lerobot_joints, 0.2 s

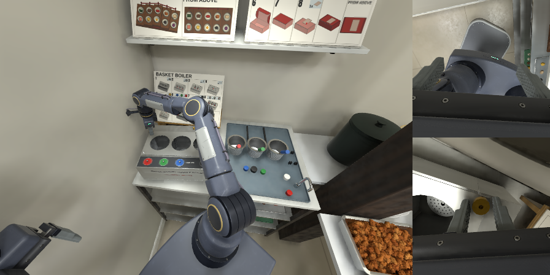R joints 20 61 38 49 -50 76 -55, 664 -276 160, 10 7 -99, 91 -41 6, 33. L joints -42 -12 -4 113 -16 91 60, 251 157 381, 0 0 -100, 34 -94 0, 110. Torso joints 593. Base. Head -47 48. Camera 27 -58 765, 45 -49 -75, -73 -68 0
{"right_j1.pos": 19.7, "right_j2.pos": 60.7, "right_j3.pos": 37.6, "right_j4.pos": 48.7, "right_j5.pos": -50.2, "right_j6.pos": 76.0, "right_j7.pos": -54.9, "right_grip.pos": 30, "left_j1.pos": -41.9, "left_j2.pos": -11.7, "left_j3.pos": -3.6, "left_j4.pos": 113.4, "left_j5.pos": -16.4, "left_j6.pos": 90.8, "left_j7.pos": 59.8, "left_grip.pos": 100, "t1.pos": 593.0, "forward.pos": 0.0, "left.pos": 0.0, "turn_left.pos": 0.0, "pan.pos": -47.0, "tilt.pos": 48.1}

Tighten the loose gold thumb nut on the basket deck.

{"right_j1.pos": 21.0, "right_j2.pos": 62.0, "right_j3.pos": 42.3, "right_j4.pos": 48.3, "right_j5.pos": -54.4, "right_j6.pos": 77.7, "right_j7.pos": -82.1, "right_grip.pos": 30, "left_j1.pos": -41.9, "left_j2.pos": -11.7, "left_j3.pos": -3.7, "left_j4.pos": 113.5, "left_j5.pos": -16.4, "left_j6.pos": 90.7, "left_j7.pos": 59.8, "left_grip.pos": 100, "t1.pos": 593.6, "forward.pos": 0.1, "left.pos": 0.0, "turn_left.pos": 0.0, "pan.pos": -46.9, "tilt.pos": 48.1}
